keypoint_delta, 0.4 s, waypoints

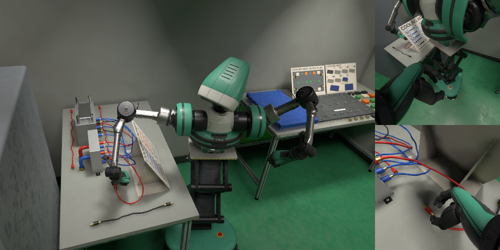R -309 1175 1117, -42 89 16, 70 21 69, 28, tips 15 25 124, 23 68 126, 7 69 125, -10 40 66, -21 39 60. L 548 951 1106, 18 92 36, 96 -9 -25, 29, tips 15 -25 124, 24 -69 125, 7 -68 125, -10 -40 66, -21 -39 60. Base. Camera 2093, 4 56 83, 100 -8 0

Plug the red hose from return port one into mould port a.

R451523485565517573587491544t500500500m500500500r500500500l501500500 L500500500504500498495500501t500500500i500500500m500499500r500500500l500499499 B500500500
